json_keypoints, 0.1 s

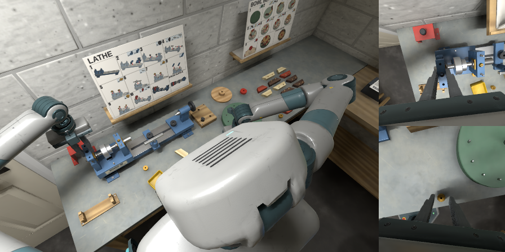R 332 -392 41, 0 0 -100, -34 -94 0, 42. L 589 208 211, 0 0 -100, 1 -100 0, 24. Base. Camera 49 83 926, 47 -34 -82, -57 -82 1
{"right": {"points": [332.6, -391.9, 160.9, 342.9, -362.9, 40.8, 321.8, -421.4, 41.0]}, "left": {"points": [589.6, 207.7, 331.1, 589.4, 185.6, 211.1, 589.2, 229.4, 211.0]}, "base": [0.0, 0.0, 0.000]}

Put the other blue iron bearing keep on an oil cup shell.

{"right": {"points": [332.0, -391.7, 159.4, 342.3, -362.7, 39.3, 321.2, -421.2, 39.5]}, "left": {"points": [590.6, 208.1, 329.3, 590.4, 197.7, 209.3, 590.3, 217.7, 209.2]}}
